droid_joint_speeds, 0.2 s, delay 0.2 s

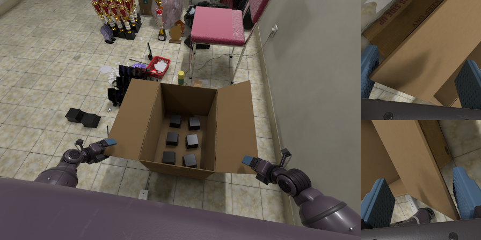R joints 12 42 -15 110 35 -39 47, 487 -286 492, 43 33 -84, -26 -84 -47, 72. L joints 15 21 16 80 74 -45 6, 482 411 402, 55 -38 -74, 58 -47 67, 94. Torso joints 74. Camera 322 9 1136, 46 7 -88, 15 -99 0

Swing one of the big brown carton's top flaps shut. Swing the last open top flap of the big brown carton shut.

[0.52, -0.13, -0.36, 0.32, -0.41, -1.13, 0.07, 0.34, -0.13, 0.04, -0.06, 0.38, -0.39, 0.02, 0.19, 0.04, 0.000]
